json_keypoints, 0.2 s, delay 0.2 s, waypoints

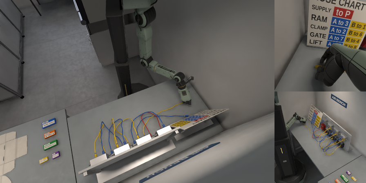R 448 -392 888, 41 4 -91, -1 -100 -5, 5, tips 22 39 129, 24 74 131, 8 52 89, -13 48 79. Base. Camera -51 -854 1968, 4 48 -87, 99 -10 -1
{"arm": {"points": [399.6, -397.2, 998.0, 448.4, -379.5, 889.1, 448.2, -404.3, 887.8], "thumb": [22.2, 39.2, 128.9], "index": [23.6, 74.1, 131.1], "middle": [8.2, 52.1, 89.2], "ring": [-13.3, 48.3, 79.4]}, "base": [0.0, 0.0, 0.000]}

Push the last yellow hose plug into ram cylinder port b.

{"arm": {"points": [402.7, -407.8, 977.8, 451.0, -387.9, 869.1, 451.9, -412.6, 867.8], "thumb": [21.3, 40.0, 128.0], "index": [23.7, 74.6, 131.2], "middle": [8.2, 52.9, 88.1], "ring": [-13.3, 48.6, 78.8]}, "base": [0.1, 0.0, 0.000]}
